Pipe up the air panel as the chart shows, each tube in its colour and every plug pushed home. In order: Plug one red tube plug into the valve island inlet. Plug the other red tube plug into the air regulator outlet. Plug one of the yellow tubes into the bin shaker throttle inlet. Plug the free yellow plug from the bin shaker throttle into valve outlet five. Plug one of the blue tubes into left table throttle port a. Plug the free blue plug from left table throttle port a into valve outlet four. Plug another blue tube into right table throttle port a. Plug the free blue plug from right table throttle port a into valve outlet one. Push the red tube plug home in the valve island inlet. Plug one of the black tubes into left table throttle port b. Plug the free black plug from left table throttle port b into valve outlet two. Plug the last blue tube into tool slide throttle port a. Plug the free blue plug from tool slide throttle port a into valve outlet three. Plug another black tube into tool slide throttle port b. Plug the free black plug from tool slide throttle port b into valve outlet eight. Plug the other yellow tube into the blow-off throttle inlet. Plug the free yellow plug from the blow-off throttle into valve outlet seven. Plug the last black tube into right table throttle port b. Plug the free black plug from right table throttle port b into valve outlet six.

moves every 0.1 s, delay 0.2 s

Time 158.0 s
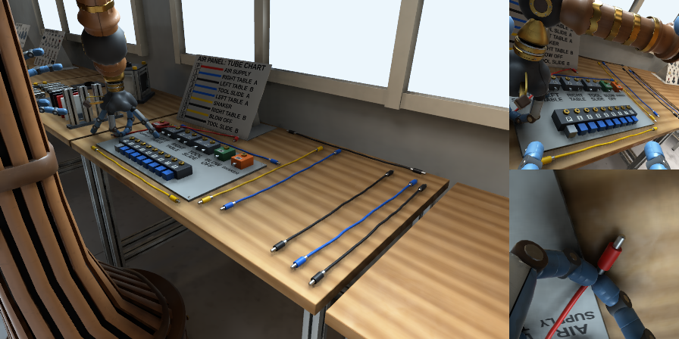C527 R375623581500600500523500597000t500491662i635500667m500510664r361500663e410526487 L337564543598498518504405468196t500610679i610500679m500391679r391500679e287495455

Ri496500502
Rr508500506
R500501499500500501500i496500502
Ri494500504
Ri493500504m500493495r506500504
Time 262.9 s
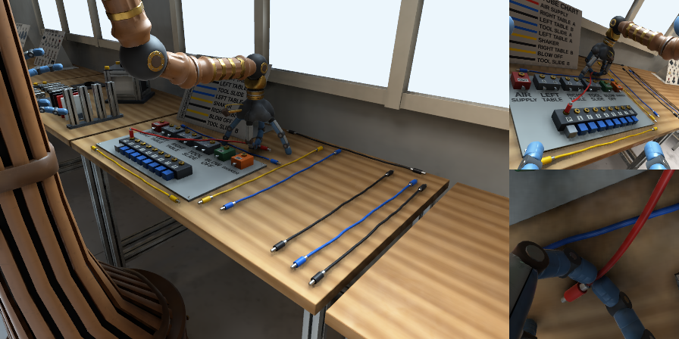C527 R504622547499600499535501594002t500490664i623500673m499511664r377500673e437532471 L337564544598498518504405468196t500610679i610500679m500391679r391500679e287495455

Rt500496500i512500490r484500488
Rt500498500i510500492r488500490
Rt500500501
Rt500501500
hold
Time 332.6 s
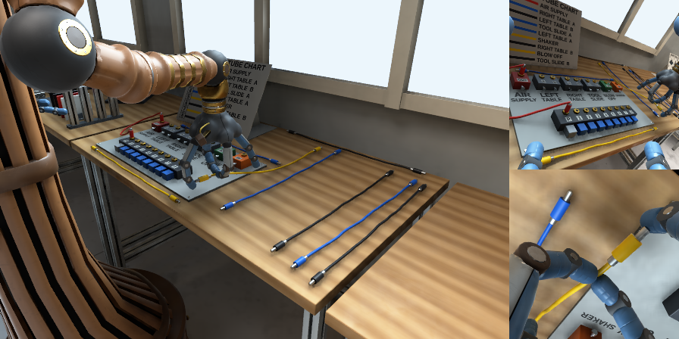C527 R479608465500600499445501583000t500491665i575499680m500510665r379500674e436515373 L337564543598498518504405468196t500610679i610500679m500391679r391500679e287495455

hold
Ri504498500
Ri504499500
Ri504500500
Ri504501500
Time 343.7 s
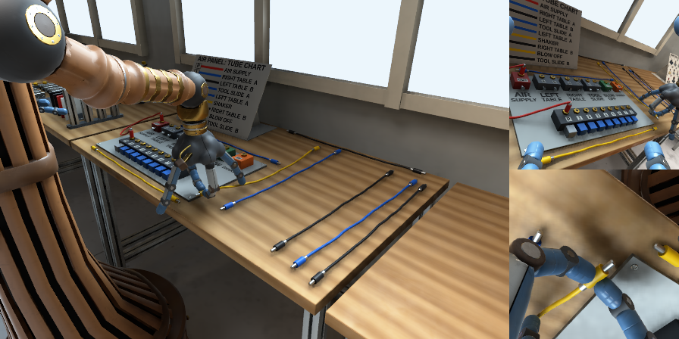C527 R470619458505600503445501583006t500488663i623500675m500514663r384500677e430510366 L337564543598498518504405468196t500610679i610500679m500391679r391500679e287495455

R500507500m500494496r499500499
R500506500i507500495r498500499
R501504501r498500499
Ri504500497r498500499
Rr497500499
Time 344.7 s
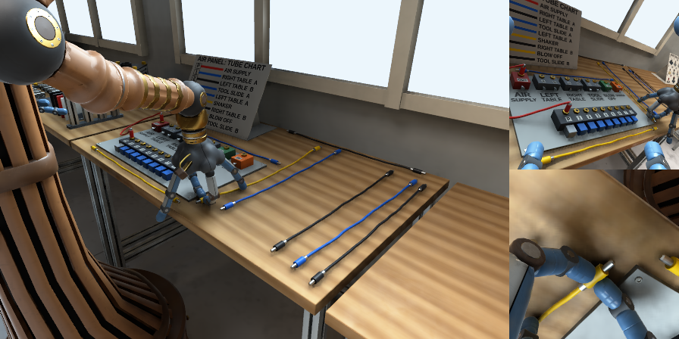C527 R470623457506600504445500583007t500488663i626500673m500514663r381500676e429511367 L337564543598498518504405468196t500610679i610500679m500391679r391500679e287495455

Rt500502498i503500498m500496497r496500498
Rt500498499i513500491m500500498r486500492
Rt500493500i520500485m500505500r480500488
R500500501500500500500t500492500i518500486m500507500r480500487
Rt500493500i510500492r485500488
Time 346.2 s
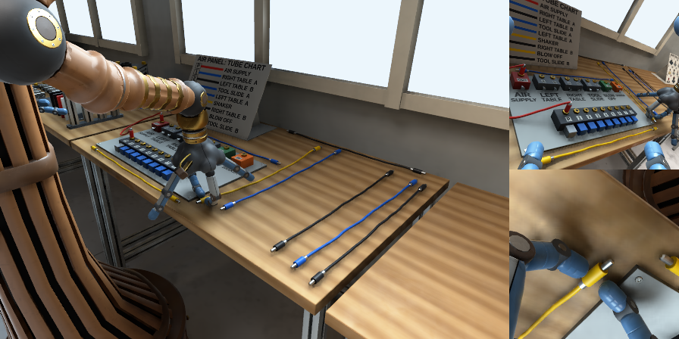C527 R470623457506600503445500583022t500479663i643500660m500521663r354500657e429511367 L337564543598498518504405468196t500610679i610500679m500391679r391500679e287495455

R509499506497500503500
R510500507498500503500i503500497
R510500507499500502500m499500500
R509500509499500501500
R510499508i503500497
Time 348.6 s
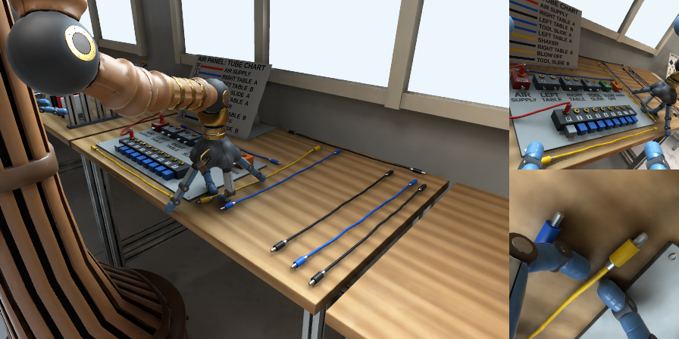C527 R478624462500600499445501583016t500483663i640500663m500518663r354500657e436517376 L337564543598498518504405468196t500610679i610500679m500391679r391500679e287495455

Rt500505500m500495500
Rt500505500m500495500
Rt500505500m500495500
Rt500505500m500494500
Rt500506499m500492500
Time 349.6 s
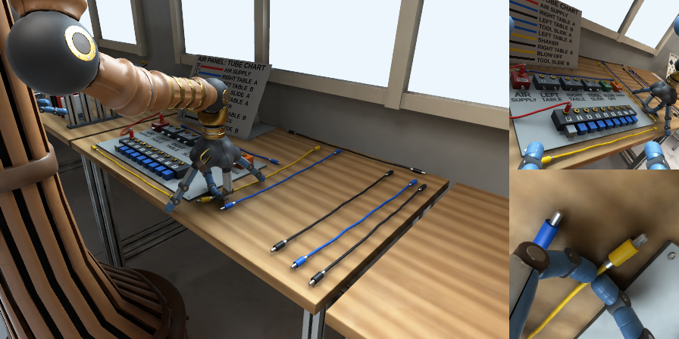C527 R478624463500600499445501583000t500490665i640500663m500510665r356500659e436517376 L337564543598498518504405468196t500610679i610500679m500391679r391500679e287495455

Ri496500503r508500506
Ri495500503r508500505
Rt500509493i497500502m500487490r508500505
R500499501t500513490m500482486r508500505
R499497500t500514489i495500503m500480484r508500505
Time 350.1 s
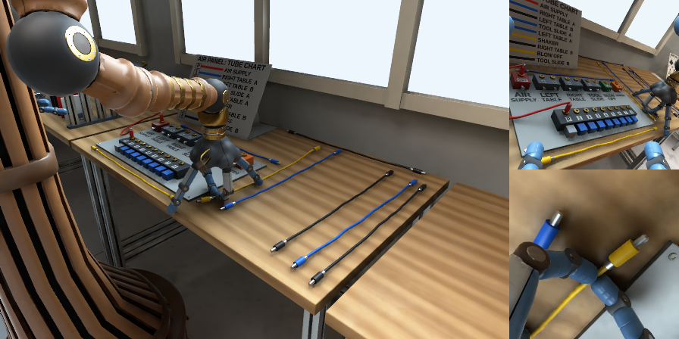C527 R478624463500600499445501583000t500491665i633500668m500510665r366500667e436517376 L337564543598498518504405468196t500610679i610500679m500391679r391500679e287495455

R499495500i494500504r508500505
R500493501t500512490i493500504r508500505
R501492501i494500503r509500504
R500491501i496500502r508500504
R500490501i496500502
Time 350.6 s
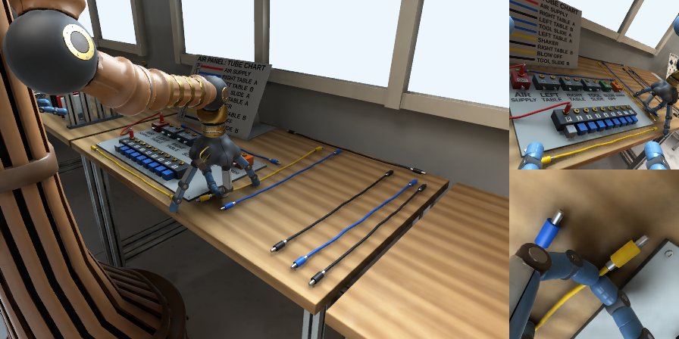C527 R478622463500600499445501583000t500493664i627500672m499508664r376500673e435516375 L337564543598498518504405468196t500610679i610500679m500391679r391500679e287495455

R500488502i495500502
R500486501r502500501
R500487501i496500502
R500490500i497500501
R500494500
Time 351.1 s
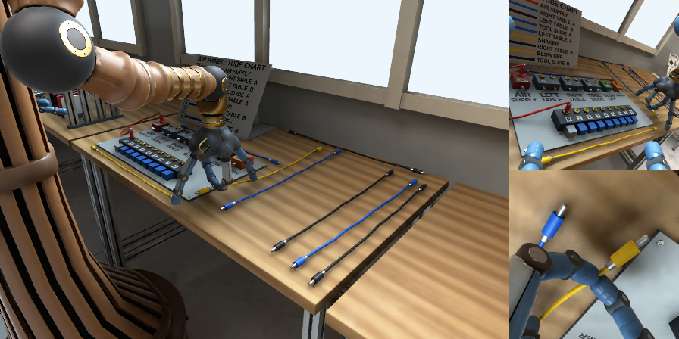C527 R478616463500600499445501583000t500493664i619500676m499508664r384500677e435515373 L337564543598498518504405468196t500610679i610500679m500391679r391500679e287495455

hold
hold
hold
hold
hold
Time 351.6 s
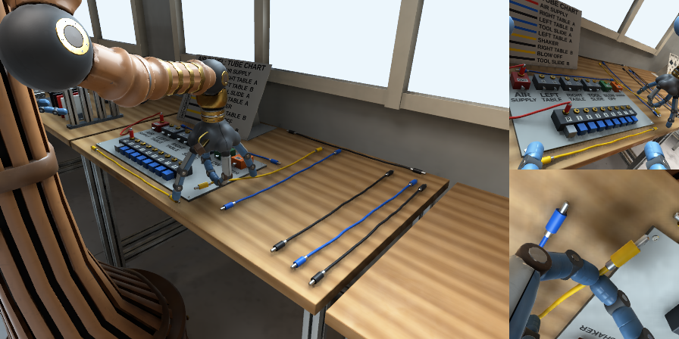C527 R478613463500600499445501583000t500493664i615500677m499508664r384500677e435515372 L337564543598498518504405468196t500610679i610500679m500391679r391500679e287495455

Ri502500499r497500498
Ri505500497r496500497
Ri507500496r494500497
Ri507500496r493500496
Ri508500496r492500496
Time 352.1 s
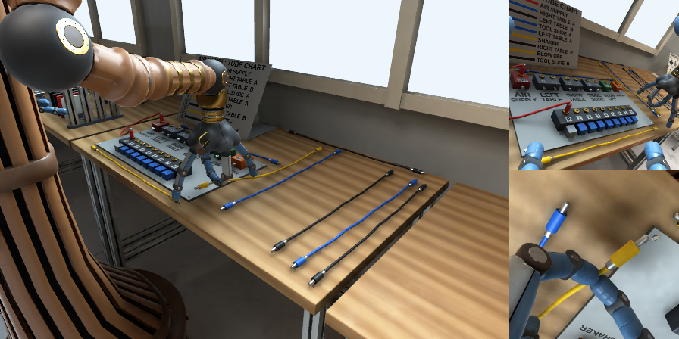C527 R478613463500600499445501583000t500493664i617500676m499508664r383500676e435515373 L337564543598498518504405468196t500610679i610500679m500391679r391500679e287495455

Ri507500496r494500496
Ri506500496r494500496
Ri505500496r495500496
Ri505500496r494500496
Ri506500495r493500495
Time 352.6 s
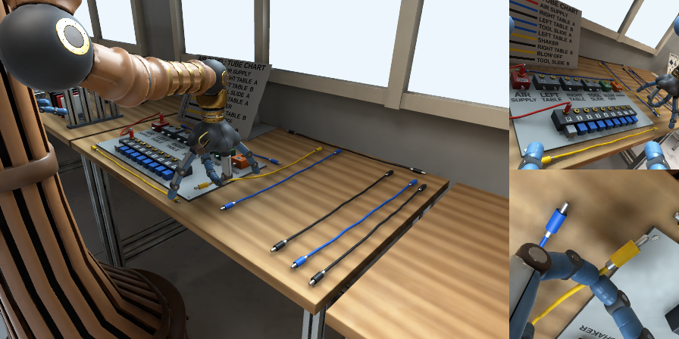C527 R478613463500600499445501583000t500493664i627500670m499508664r373500670e435515373 L337564543598498518504405468196t500610679i610500679m500391679r391500679e287495455

Ri507500495r493500495
Ri507500495r494500495
Ri506500495r494500495
R500499503
R498493510501499498500
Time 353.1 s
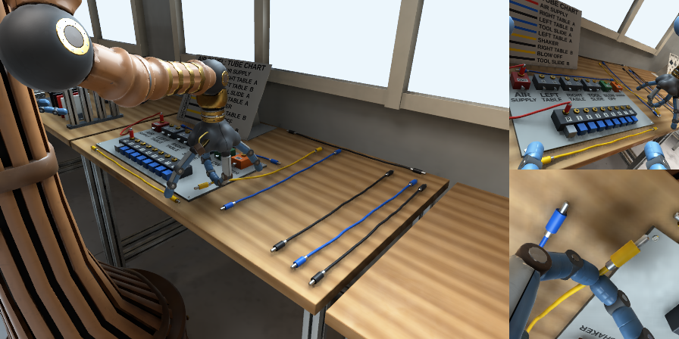C527 R478613463500600499445501583000t500493664i636500664m499508664r364500664e435515373 L337564543598498518504405468196t500610679i610500679m500391679r391500679e287495455

R496485518503498496500
R493478527504497495500
R490475534504497494500
R487477537505497493500
R485483538505497493500e503506510
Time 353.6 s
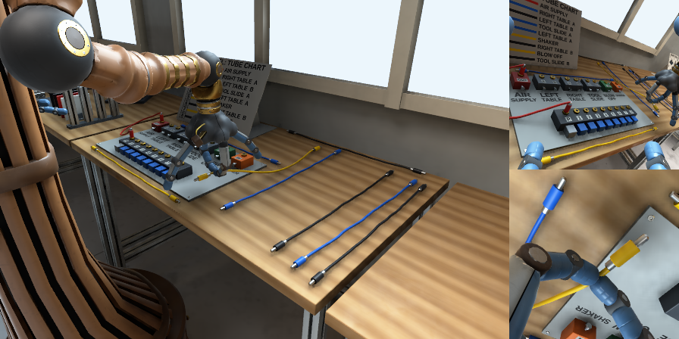C527 R476607470505600503443500582000t500493664i638500662m499508664r361500661e435515373 L337564543598498518504405468196t500610679i610500679m500391679r391500679e287495455

R483490537505496493500
R481496536505496494500
R478499535506496494500
R476499534506496494500
R474499534505496494500
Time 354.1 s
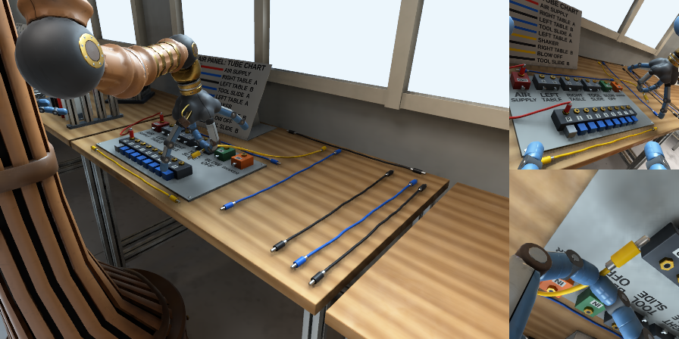C527 R468599490517598513438501578000t500493664i638500662m499508664r361500661e436520380 L337564543598498518504405468196t500610679i610500679m500391679r391500679e287495455

R472500532505496495500
R472500530506496495500
R473500528506496494500
R476500525505496495500e502507514
R480501523504497496500
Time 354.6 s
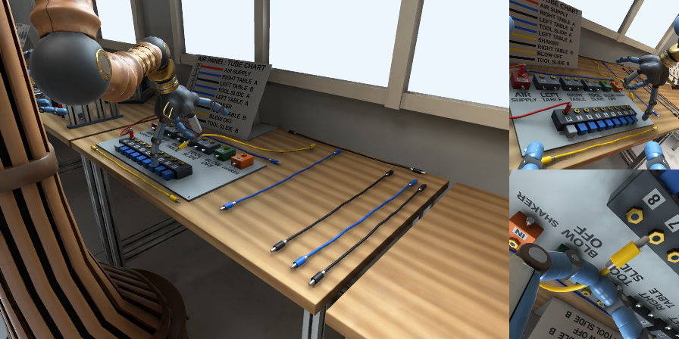C527 R455599508526594524432500573000t500493664i638500662m499508664r361500661e435524388 L337564543598498518504405468196t500610679i610500679m500391679r391500679e287495455

R481502521
R480502519501499499500
R481503517
R484505515
R487506512
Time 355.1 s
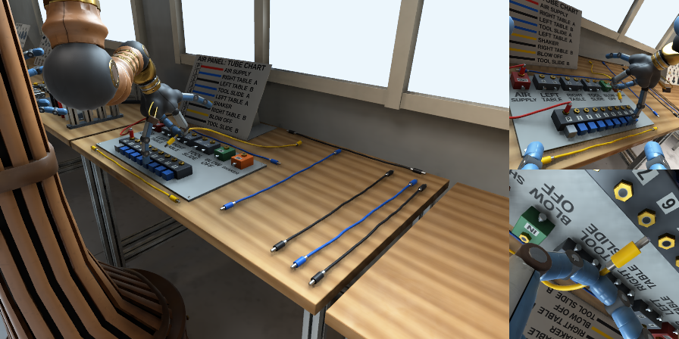C527 R443599521531590530429501570000t500493664i638500662m499508664r361500661e434529397 L337564543598498518504405468196t500610679i610500679m500391679r391500679e287495455

R491506508
R496506504
R500506500
R501505500
R501503500
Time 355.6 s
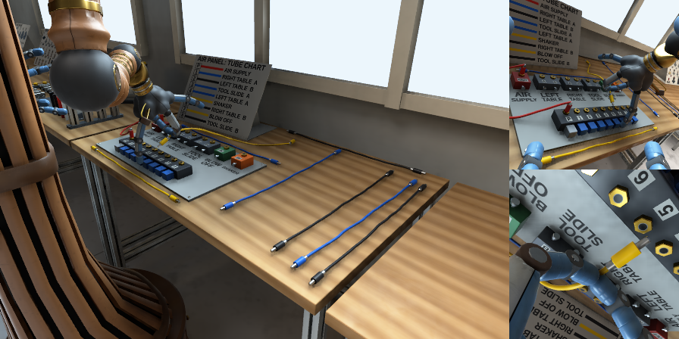C527 R437602526531590530429501570000t500493664i638500662m499508664r361500661e432531403 L337564543598498518504405468196t500610679i610500679m500391679r391500679e287495455

hold
hold
hold
hold
hold
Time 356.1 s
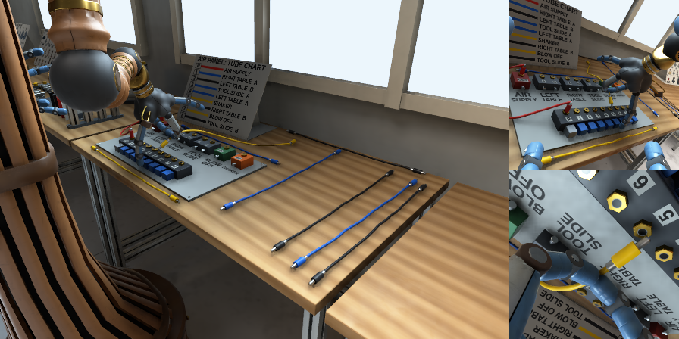C527 R437604526531590531429501570000t500493664i638500662m499508664r361500661e432531403 L337564543598498518504405468196t500610679i610500679m500391679r391500679e287495455

hold
hold
hold
hold
R501501499
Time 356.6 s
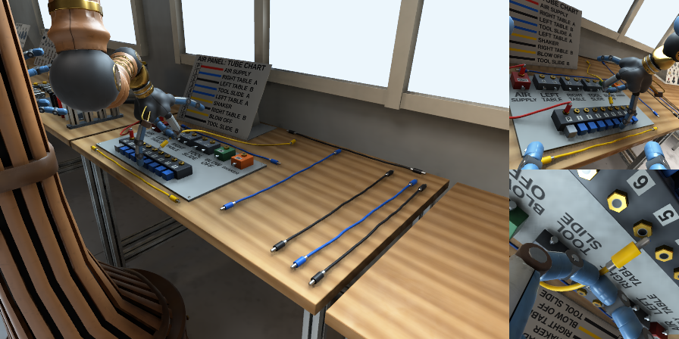C527 R437604526531590531429501570000t500493664i638500662m499508664r361500661e432531403 L337564543598498518504405468196t500610679i610500679m500391679r391500679e287495455

R502501499
R503502500
R503502500
R502502500
R501503500
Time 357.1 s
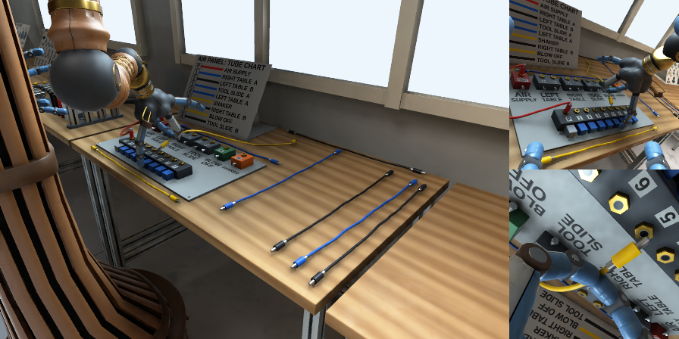C527 R437604526531590531429501570000t500493664i638500662m499508664r361500661e432531403 L337564543598498518504405468196t500610679i610500679m500391679r391500679e287495455

R500503500
R500503500
R501503500
R501503500
hold
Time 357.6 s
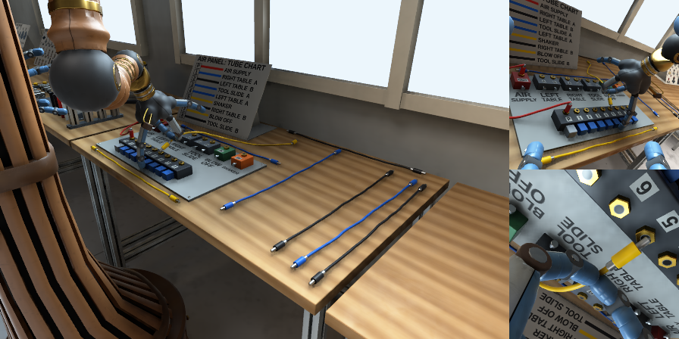C527 R438606526531590531429501570000t500493664i638500662m499508664r361500661e432531403 L337564543598498518504405468196t500610679i610500679m500391679r391500679e287495455

R500501501
hold
hold
hold
R499500499
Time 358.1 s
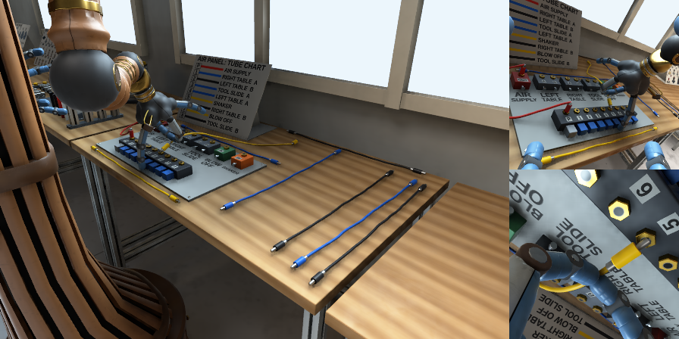C527 R438607526531590531429501570000t500493664i638500662m499508664r361500661e432531403 L337564543598498518504405468196t500610679i610500679m500391679r391500679e287495455

hold
R498499498
R497498498
R497497497
R498498497m501482485
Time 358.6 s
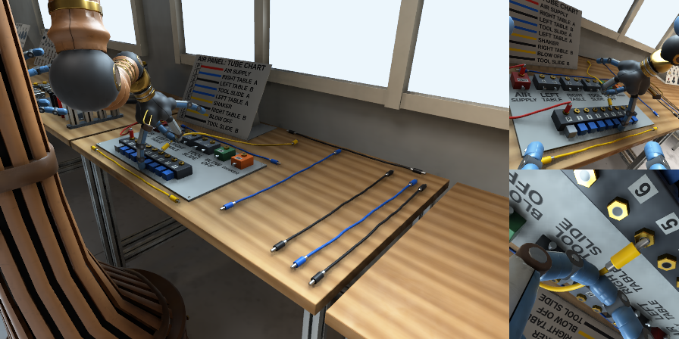C527 R437606526531590531429501570000t500493664i638500662m499508664r361500661e432531403 L337564543598498518504405468196t500610679i610500679m500391679r391500679e287495455

R498498497
R498498497
R498499497
R498499497
R498499497
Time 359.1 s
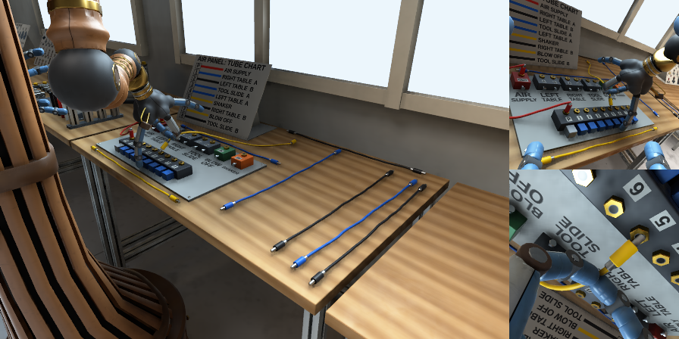C527 R436604525531590531429501570000t500493664i638500662m499508664r361500661e432531402 L337564543598498518504405468196t500610679i610500679m500391679r391500679e287495455

R498499497
R498500497
R498500497
hold
hold
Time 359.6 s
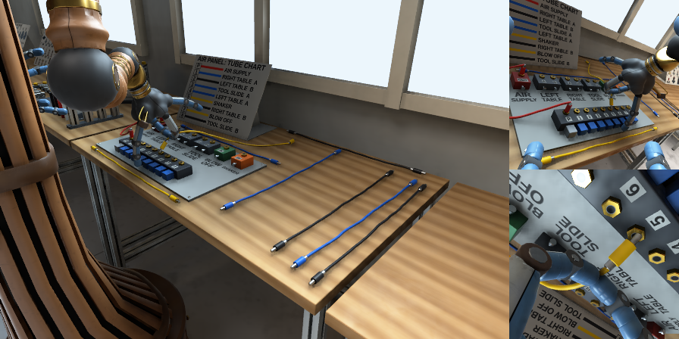C527 R435603524531590531429501570000t500493664i638500662m499508664r361500661e432530401 L337564543598498518504405468196t500610679i610500679m500391679r391500679e287495455

hold
hold
hold
hold
R499501499
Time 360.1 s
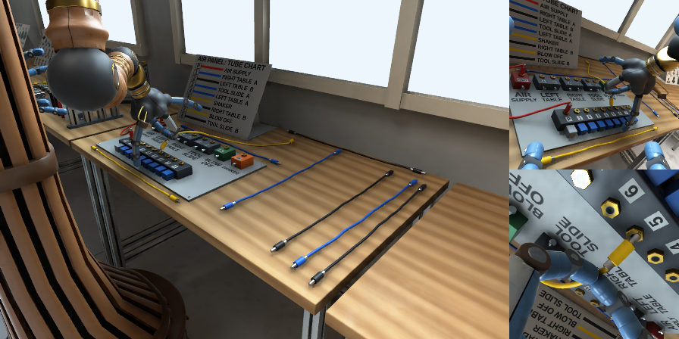C527 R435603524531590531429501570000t500492665i638500662m498509665r361500661e432530401 L337564543598498518504405468196t500610679i610500679m500391679r391500679e287495455

R498501499
R497501498
R496501498
R496501497
R496501496
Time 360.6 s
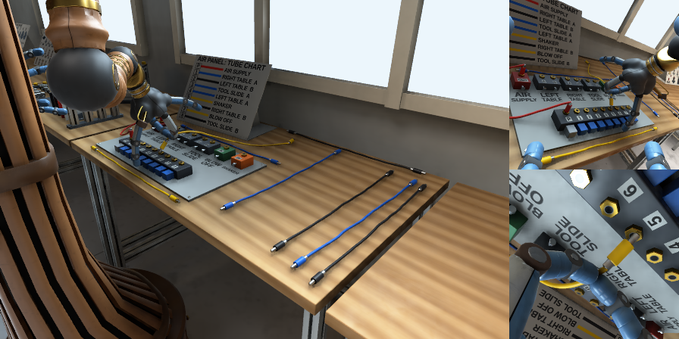C527 R435603524531590531429501570000t500492665i638500662m498509665r361500661e432530401 L337564543598498518504405468196t500610679i610500679m500391679r391500679e287495455

R496501496
R497500497
R498500496
R498501496
R498501497
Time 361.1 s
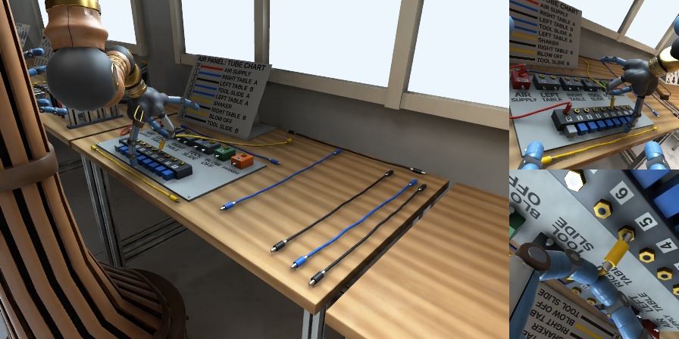C527 R433602522531590531429501570000t500492665i638500662m498509665r361500661e432530400 L337564543598498518504405468196t500610679i610500679m500391679r391500679e287495455

R498501497
hold
hold
hold
hold
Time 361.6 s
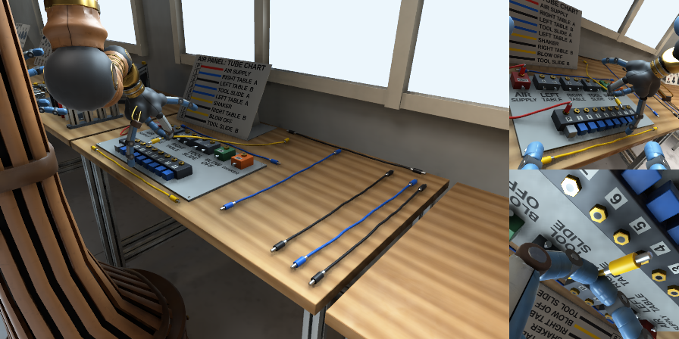C527 R432602521531590531429501570000t500492665i638500662m498509665r361500661e432530399 L337564543598498518504405468196t500610679i610500679m500391679r391500679e287495455

hold
hold
hold
hold
R501499500
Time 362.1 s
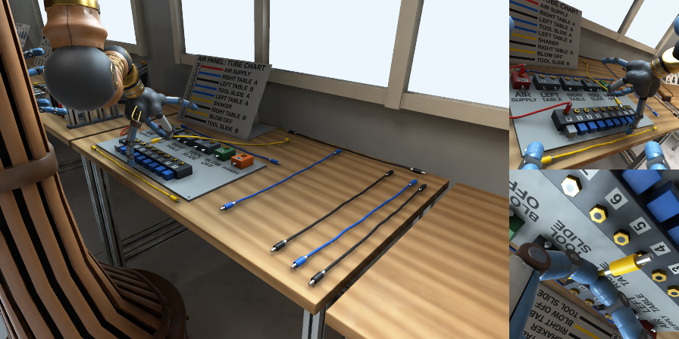C527 R432602521531590531429501570000t500492665i638500662m498509665r361500661e432530399 L337564543598498518504405468196t500610679i610500679m500391679r391500679e287495455

R502495498499500501500e504499500
R505490495498500502500
R509485491496500504500
R513482487495501505500
R516484484496501504500
